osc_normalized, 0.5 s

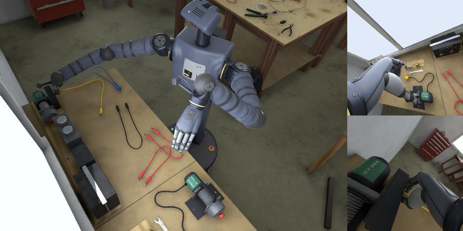R 458 -763 61, 4 -2 -100, -41 -91 0, 10, tips 14 34 124, 23 60 125, 6 60 124, -10 43 56, -22 42 51. L 585 172 462, 0 0 -100, -100 0 0, 96, tips 15 12 123, 21 -106 124, 4 -106 125, -13 -107 122, -28 -104 102. Base. Camera 1071 362 1248, -55 -27 -79, -49 87 5

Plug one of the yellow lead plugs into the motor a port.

[0.016, -0.003, 0.000, -0.135, 0.055, 0.005, 1.00, 0.008, 0.001, 0.000, 0.000, 0.000, 0.000, 0.000, 0.000, 0.000, 0.000, 0.000, 0.000, 0.000, 0.000, 0.000, 0.000, 0.000, 0.000, 0.000, 0.000, 0.000, -1.00, 0.000, 0.000, 0.000, 0.000, 0.000, 0.000, 0.000, 0.000, 0.000, 0.000, 0.000, 0.000, 0.000, 0.000, 0.000, 0.000, 0.000, 0.000]
